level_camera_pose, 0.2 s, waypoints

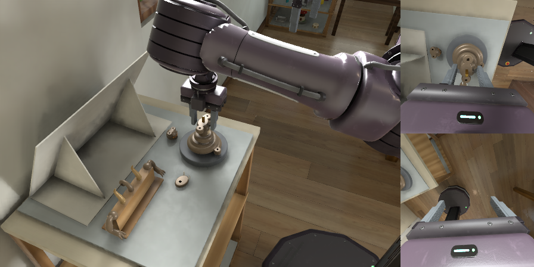R 304 445 934, 0 100 0, 67 0 75, 110. L 4 613 672, 0 100 0, 92 0 -40, 47. Base. Camera 731, -1 70 72, 100 1 0
R576611484500600500567500575110 L501653418500600500592500460047 B500500500

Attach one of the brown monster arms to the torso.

L498647414500600500592500460047
